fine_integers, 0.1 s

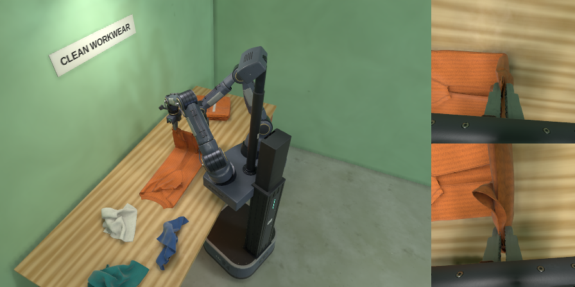R 362 15 994, 0 0 -100, 34 -94 0, 6. L 549 84 997, 0 0 -100, 34 -94 0, 6. Base. Camera -665 911 2184, 52 -52 -68, -71 -71 -1
36161,1541,99438,-30940,-5399,45,623,54937,8366,99707,-30905,-5399,25,611,0,0,0

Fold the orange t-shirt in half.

36110,1571,99470,-30941,-5402,40,675,54963,8408,99694,-30911,-5402,22,700,-1944,5325,6
